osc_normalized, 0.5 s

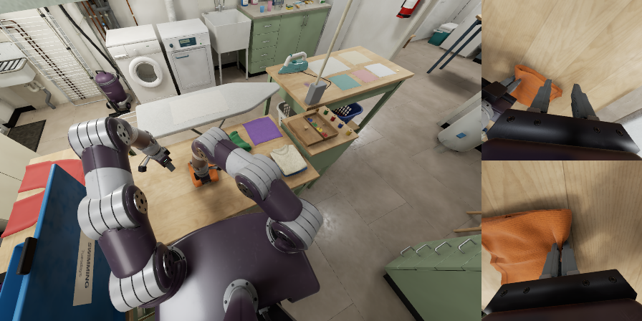R 459 46 820, 9 1 -100, -99 -13 -9, 8. L 529 206 942, 6 -8 -100, 80 60 0, 40. Base. Camera 9 -20 1643, 53 -16 -83, -29 -96 0

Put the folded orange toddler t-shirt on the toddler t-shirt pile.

[0.009, 0.003, 0.069, 0.003, 0.015, 0.003, 0.83, 0.000, 0.000, 0.000, 0.000, 0.000, 0.000, 0.15, 0.000, 0.000, 0.000]
